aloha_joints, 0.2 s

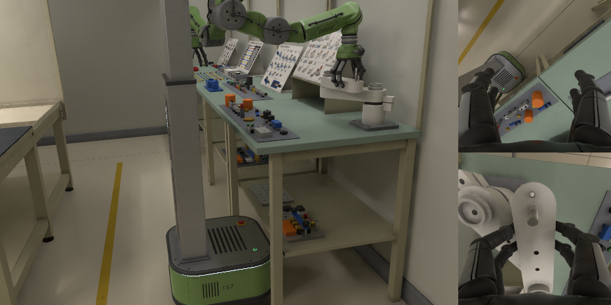R joints -3 -9 67 47 131 131 -51, 522 -176 955, 0 -1 -100, -99 -12 0, 50, tips 18 -31 146, 18 34 147, -18 36 146, -18 -31 146. L joints 100 -31 73 72 115 154 -118, 22 537 990, 0 0 -100, 68 73 0, 126, tips 18 74 147, 18 -74 147, -18 -74 147, -18 74 147. Torso joints 804. Base. Camera -246 -1627 1196, 18 93 -30, 98 -21 -4
[1.745, -0.535, 1.274, 1.264, 2.011, 2.683, -2.062, 1.00, 0.018, 0.074, 0.147, 0.018, -0.074, 0.147, -0.018, -0.074, 0.147, -0.018, 0.074, 0.147, -0.058, -0.154, 1.164, 0.816, 2.292, 2.295, -0.898, 0.39, 0.018, -0.031, 0.146, 0.018, 0.034, 0.147, -0.018, 0.036, 0.146, -0.018, -0.031, 0.146, 0.804, 0.000, 0.000, 0.000]

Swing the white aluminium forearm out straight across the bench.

[1.750, -0.528, 1.272, 1.258, 2.014, 2.682, -2.065, 1.00, 0.018, 0.074, 0.147, 0.018, -0.074, 0.147, -0.018, -0.074, 0.147, -0.018, 0.074, 0.147, -0.076, -0.228, 1.188, 0.890, 2.264, 2.348, -0.741, 0.28, 0.018, -0.005, 0.137, 0.018, -0.005, 0.132, -0.018, -0.004, 0.131, -0.018, 0.006, 0.132, 0.804, 0.000, 0.000, 0.000]
